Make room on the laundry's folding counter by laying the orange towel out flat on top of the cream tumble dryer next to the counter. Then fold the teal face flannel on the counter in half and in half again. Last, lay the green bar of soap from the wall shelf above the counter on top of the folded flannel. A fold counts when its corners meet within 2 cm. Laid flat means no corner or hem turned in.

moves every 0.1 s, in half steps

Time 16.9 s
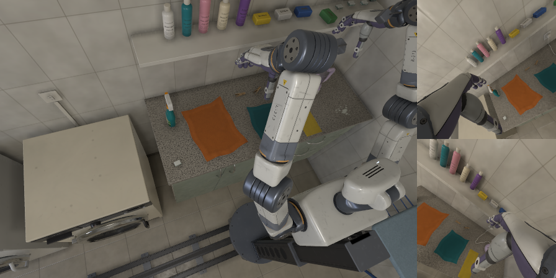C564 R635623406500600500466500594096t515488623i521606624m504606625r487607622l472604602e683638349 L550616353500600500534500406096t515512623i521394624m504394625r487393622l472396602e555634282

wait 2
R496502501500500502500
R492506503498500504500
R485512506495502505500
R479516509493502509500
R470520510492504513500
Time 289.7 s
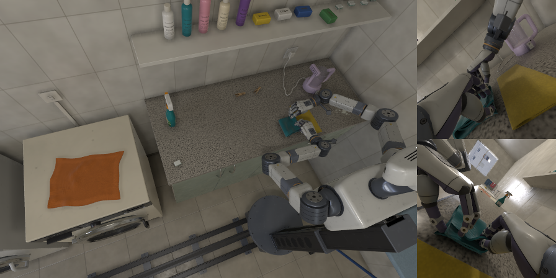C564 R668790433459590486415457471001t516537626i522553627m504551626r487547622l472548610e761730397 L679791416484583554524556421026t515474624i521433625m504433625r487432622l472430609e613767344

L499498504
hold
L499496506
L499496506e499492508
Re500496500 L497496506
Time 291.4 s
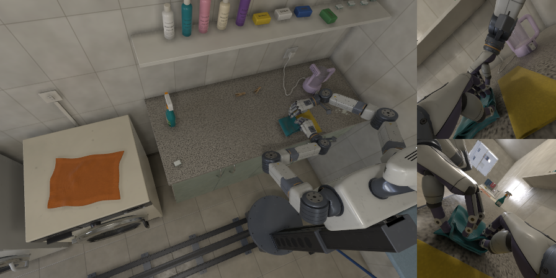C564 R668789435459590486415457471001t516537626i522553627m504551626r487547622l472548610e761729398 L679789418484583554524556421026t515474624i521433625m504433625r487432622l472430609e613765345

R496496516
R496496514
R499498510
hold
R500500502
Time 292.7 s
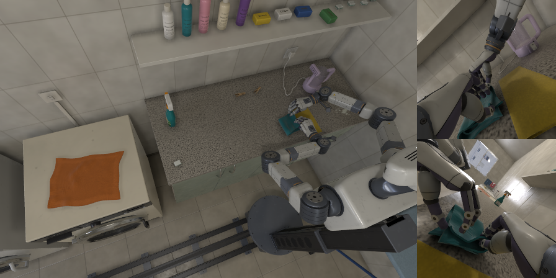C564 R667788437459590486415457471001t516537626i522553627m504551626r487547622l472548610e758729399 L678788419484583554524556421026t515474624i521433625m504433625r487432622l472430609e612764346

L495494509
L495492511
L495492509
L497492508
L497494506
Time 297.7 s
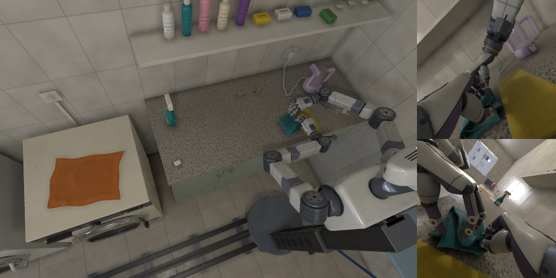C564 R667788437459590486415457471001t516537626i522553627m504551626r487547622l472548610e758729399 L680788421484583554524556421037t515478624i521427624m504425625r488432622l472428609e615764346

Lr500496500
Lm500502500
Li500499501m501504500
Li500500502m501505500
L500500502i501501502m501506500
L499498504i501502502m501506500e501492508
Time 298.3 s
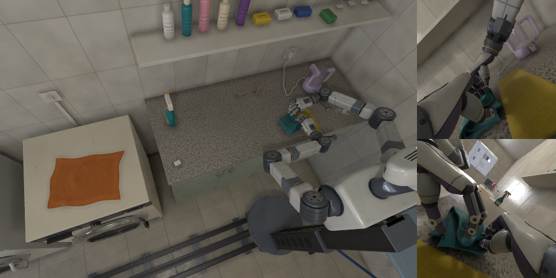C564 R667788437459590486415457471001t516537626i522553627m504551626r487547622l472548610e758729399 L680788421484583554524556421038t515478624i520424625m504425625r488428622l472426609e615764346

L499496506i501502501m501505500
L499496506t500492499i500502500m500501500r500502500l500502500
L499496506t501483496i500507498m500501499r500503500l500503500
L499496506t501481495i499508498m500502499l500503500
L499496504t501491498i500506499m500501500r500503500l500503500
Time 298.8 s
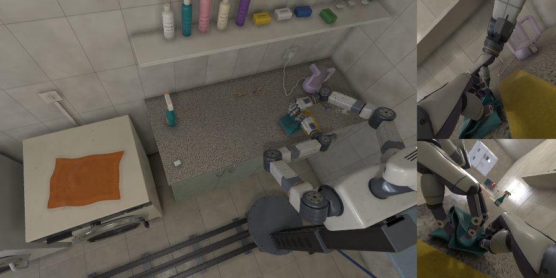C564 R667788437459590486415457471001t516537626i522553627m504551626r487547622l472548610e758729399 L679787423484583554524556421018t516464622i521431624m504430624r488431622l472428609e615763347

L502496500t500501501i500501501l500503500
L509496495t499517504i500495502m500498502r500497500l500497500
L513500492
L518504488i500497500m500499501
L515508490
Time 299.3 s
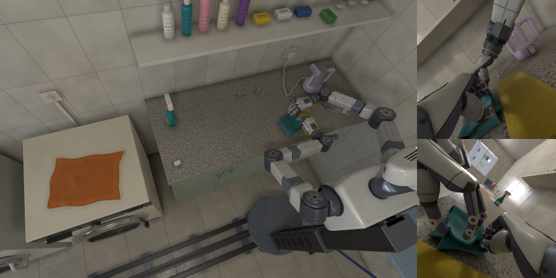C564 R667788437459590486415457471001t516537626i522553627m504551626r487547622l472548610e758729399 L681787422484583554524556421031t515475624i521429626m504428626r488429622l472427609e616763347

L515510492
L511514495
L506514499
L502510500
hold
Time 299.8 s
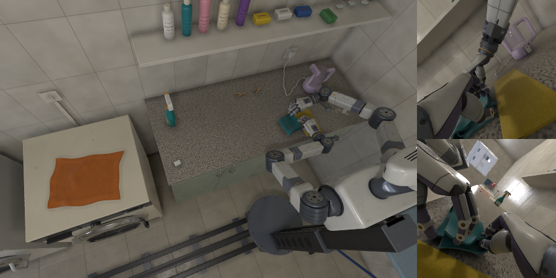C564 R667788437459590486415457471001t516537626i522553627m504551626r487547622l472548610e758729399 L684790420484583554524556421033t515477624i521429625m504429626r488428622l472426609e618765346

hold
hold
Lt506488501i500491500m500491500r500489500l503497500
hold
Lt505487500m500491500r500489500
Lt502492499m500492499r500493500l500498501
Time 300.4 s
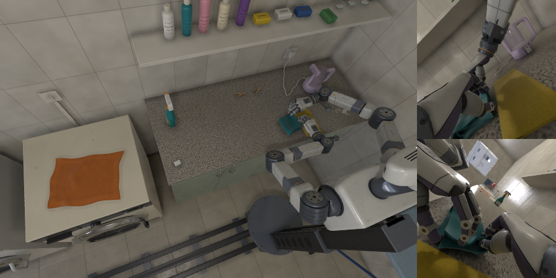C564 R667788437459590486415457471001t516537626i522553627m504551626r487547622l472548610e758729399 L684790420484583554524556421030t521465625i521420625m504419626r488417622l475423609e618765346

Lr500496500l499498501
Lm500496500l499497501
Ll499496500
Ll499495500
Ll499495500
Ll500496500
Ll500496499
Ll500497499
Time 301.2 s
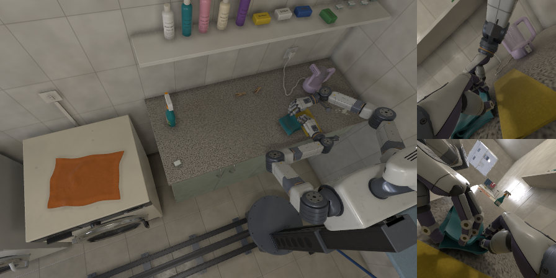C564 R667788437459590486415457471001t516537626i522553627m504551626r487547622l472548610e758729399 L684790420484583554524556421030t521462625i521420625m504414626r488414622l473414610e618765346

hold
L501504496
L499508490
L498512488
L495516489
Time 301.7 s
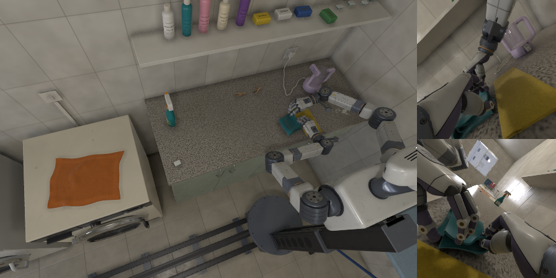C564 R667788437459590486415457471001t516537626i522553627m504551626r487547622l472548610e758729399 L683791419484583554524556421030t521462625i521420625m504414626r488414622l473412609e618766346

L495518493
L496518499
L495512505
L495506511
L494502513
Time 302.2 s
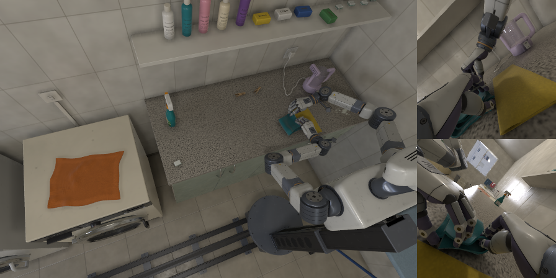C564 R667788437459590486415457471001t516537626i522553627m504551626r487547622l472548610e758729399 L683794419484583554524556421030t521462625i521420625m504414626r488414622l473412609e617767344

L496500514
L496496512e501490508
L498492512t501497499
L499488510t500499500
L499488508t500500501
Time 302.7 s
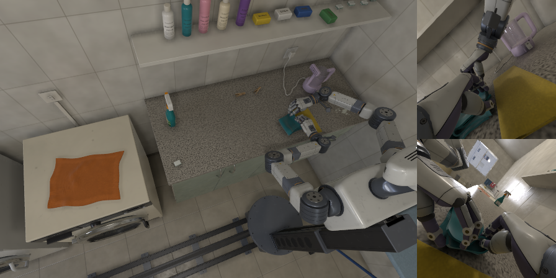C564 R667788437459590486415457471001t516537626i522553627m504551626r487547622l472548610e758729399 L682793422484583554524556421028t521460624i521420625m504414626r488414622l473412609e617765346

L499488506
L499490504t500501500
hold
hold
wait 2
L496498498
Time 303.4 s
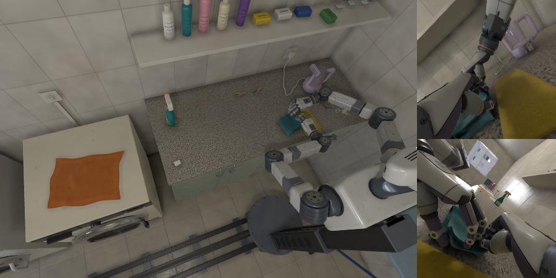C564 R667788437459590486415457471001t516537626i522553627m504551626r487547622l472548610e758729399 L682791423484583554524556421029t521462625i521420625m504414626r488414622l473412609e617764346

L494496497
L492494497
L494494499
L496496499
L498498500
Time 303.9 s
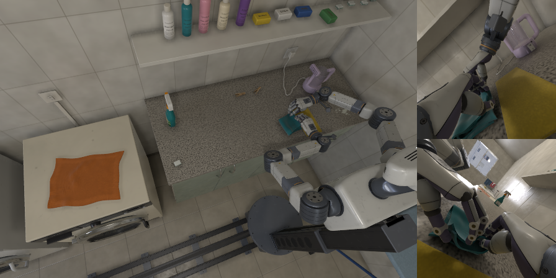C564 R667788437459590486415457471001t516537626i522553627m504551626r487547622l472548610e758729399 L680790422484583554524556421029t521462625i521420625m504414626r488414622l473412609e616764346

hold
hold
Lt503500500i500508500
Lt504500500i501506501
Li502507501
Li501507501
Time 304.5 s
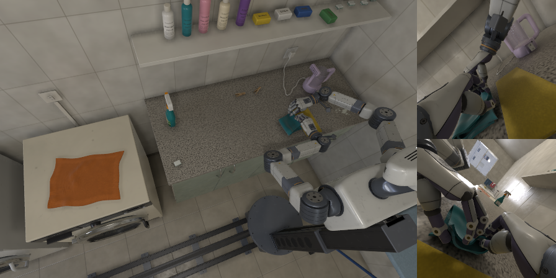C564 R667788437459590486415457471001t516537626i522553627m504551626r487547622l472548610e758729399 L680790422484583554524556421026t525462625i522427626m504414626r488414622l473412609e616764346

Li500509500
Li499510499
Li499511498
Li499511498
Li499510498
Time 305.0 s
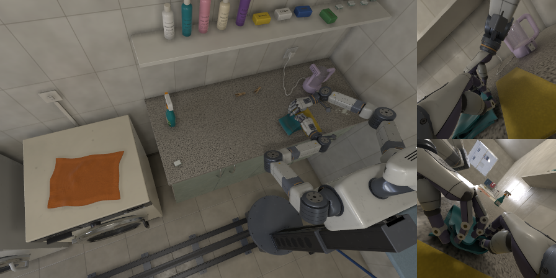C564 R667788437459590486415457471001t516537626i522553627m504551626r487547622l472548610e758729399 L680790422484583554524556421018t525462625i521443624m504414626r488414622l473412609e616764346

Li499510497
Li500509497
hold
Lt500499500i500505498
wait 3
R498494498 L493486493501502496500
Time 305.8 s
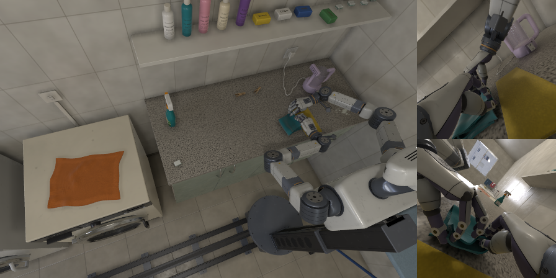C564 R667788437459590486415457471001t516537626i522553627m504551626r487547622l472548610e758729399 L680790422484583554524556421018t525464625i521449623m504414626r488414622l473412609e616764346

R497486496 L486474486501506492500
R493480493 L480464481504508488500
R491480493 L480466479504508488500e454494494
R491480491 L478468479504508488500
R493480491 L477472479503508490500
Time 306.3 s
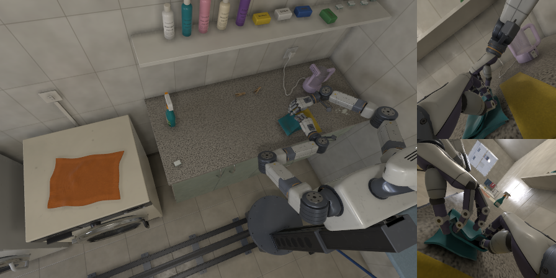C564 R666785436459590486415457471001t516537626i522553627m504551626r487547622l472548610e759727399 L677783418494582556524556421018t525464625i521449623m504414626r488414622l473412609e606763345

R491480489 L477478477503508490500
R489480489 L479480477503506490500
R493490491 L486492480
R501500496 L496504487500500500500
R508514501 L509518493497496506500
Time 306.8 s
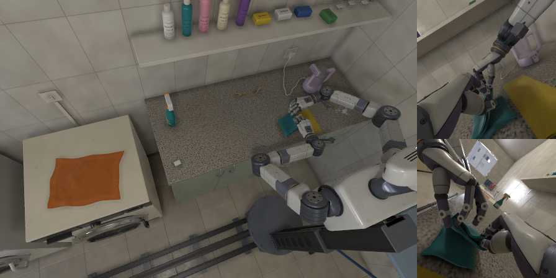C564 R664781433459590486415457471001t516537626i522553627m504551626r487547622l472548610e761725399 L673779414501581558524556421018t525464625i521449623m504414626r488414622l473412609e599764341

R511520505 L518524500497494508500
R513522506 L522528503497494510500
R511520505 L520526505497494510500e535502513
R507518505 L516524504497494510500e531500512
R505516505 L514520504497494510500e529500510
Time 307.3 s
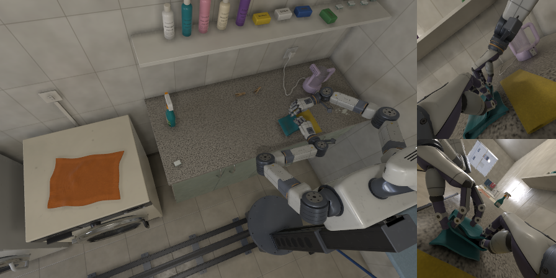C564 R667786434459590486415457471001t516537626i522553627m504551626r487547622l472548610e761728398 L676786414492583556524556421018t525464625i521449623m504414626r488414622l473412609e606765343

R504514502 L512520504497494508500e526502505
R506512503 L512518504497496508500
R504512502 L510520503499496506500
R504512502 L510516503499496506500
L506512501499496504500
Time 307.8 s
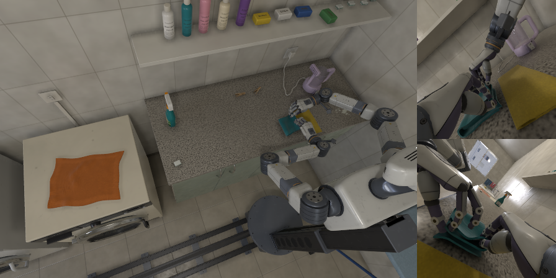C564 R668789435459590486415457471001t516537626i522553627m504551626r487547622l472548610e760729398 L678790415485583554524556421018t525464625i521449623m504414626r488414622l473412609e612766344

hold
hold
hold
L502504500
L502508500
R502498502 L502508500
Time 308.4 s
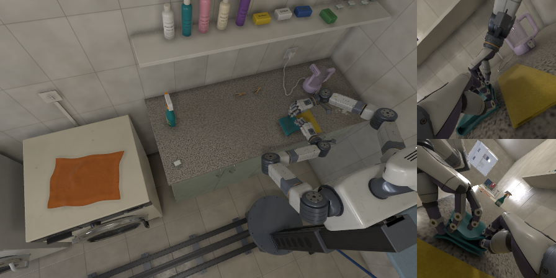C564 R668789435459590486415457471001t516537626i522553627m504551626r487547622l472548610e760730398 L679791415484583554524556421018t525464625i521449623m504414626r488414622l473412609e613767344

L502504500
R503498504 L500502500
R507500507
R509500509
R507502509
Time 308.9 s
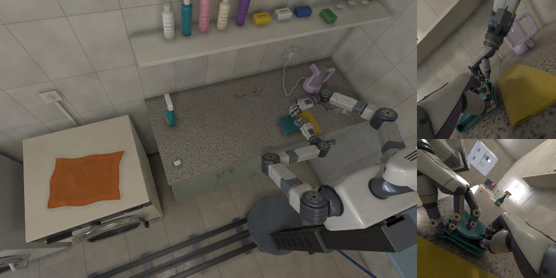C564 R669789436459590486415457471001t516537626i522553627m504551626r487547622l472548610e761729398 L679792416484583554524556421018t525464625i521449623m504414626r488414622l473412609e613767344

R505502507
R502504502
hold
hold
hold
Li500491502
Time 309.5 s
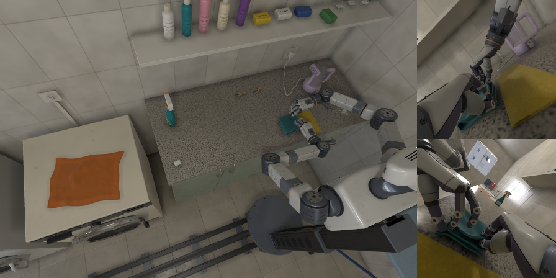C564 R670790437459590486415457471001t516537626i522553627m504551626r487547622l472548610e760730398 L679792416484583554524556421018t525464625i521448623m504414626r488414622l473412609e613767344

Li499494501
Li499494500
Li499493500
R500500500 Li500492501
Li500491501
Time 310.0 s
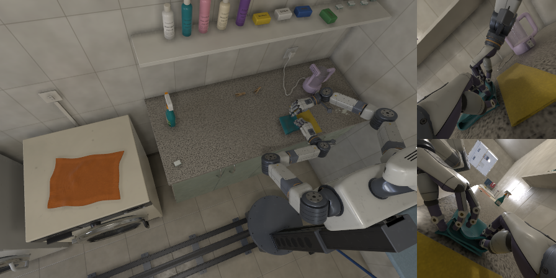C564 R670789437459590486415457471001t516537626i522553627m504551626r487547622l472548610e760730398 L679792415484583554524556421022t525462625i520436625m504414626r488414622l473412609e613767344

Li501490501
Li501491501
Li501491501
Li500494500
hold
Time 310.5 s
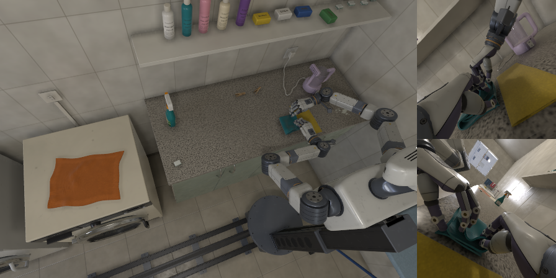C564 R670789437459590486415457471001t516537626i522553627m504551626r487547622l472548610e760730398 L679792415484583554524556421028t525462625i521423626m504414626r488414622l473412609e613767344

hold
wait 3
L502498498
L502496496
L503494490
L504496484
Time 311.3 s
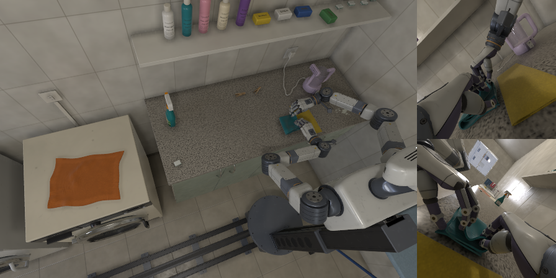C564 R670789437459590486415457471001t516537626i522553627m504551626r487547622l472548610e760730398 L679791414484583554524556421029t525462625i521423625m504414626r488414622l473412609e613767344

L504498482
L502498482
L496496483
L490496485
L483496488
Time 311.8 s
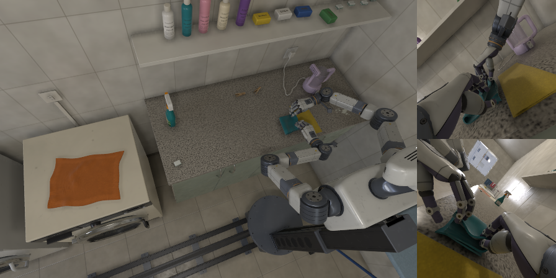C564 R670789437459590486415457471001t516537626i522553627m504551626r487547622l472548610e760730398 L679790410484583554524556421029t525462625i521423625m504414626r488414622l473412609e612768342

L481496492
L486498496
hold
hold
hold
Li500486500m500493500r500492500l501497499
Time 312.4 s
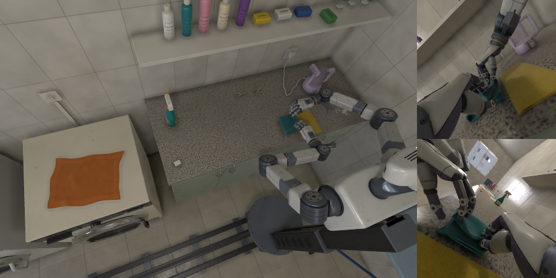C564 R670789437459590486415457471001t516537626i522553627m504551626r487547622l472548610e760730398 L677790409484583554524556421029t525462625i521422625m504414626r488414622l473412609e609768342

Li500487500
Li500489500
Li500494500l500499500
Li500495500
Li500495500l499499500
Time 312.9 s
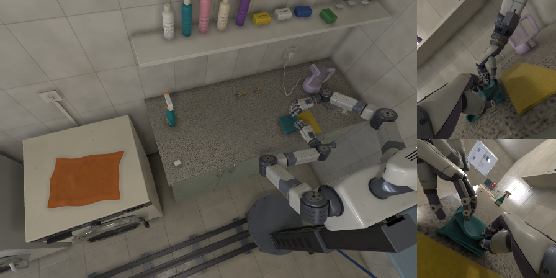C564 R670789437459590486415457471001t516537626i522553627m504551626r487547622l472548610e760730398 L677790409484583554524556421040t525462625i521406626m504407626r488406622l473409608e609768342

Li500496500l499498499
Li500496500l499497499
hold
Ll500500501
Ll500499500
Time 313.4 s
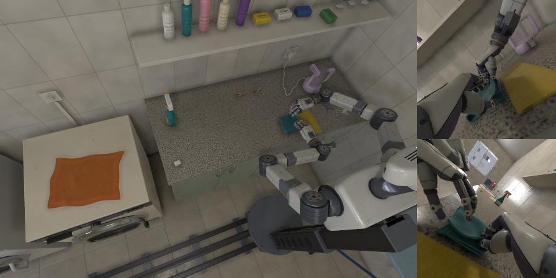C564 R670789437459590486415457471001t516537626i522553627m504551626r487547622l472548610e760730398 L677790409484583554524556421043t525462625i521401626m504407626r488406622l472406607e610768342

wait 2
L496502503
L493504507e493494505
L490504513
L492502513
L494498513
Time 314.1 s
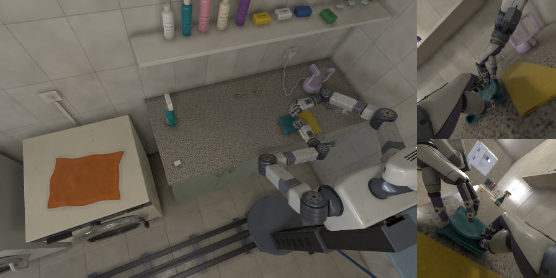C564 R670789437459590486415457471001t516537626i522553627m504551626r487547622l472548610e760730398 L675791411484583554524556421043t525462625i521401626m504407626r488406622l472405607e608767342

L496496512
L496492512
L497492510
hold
hold
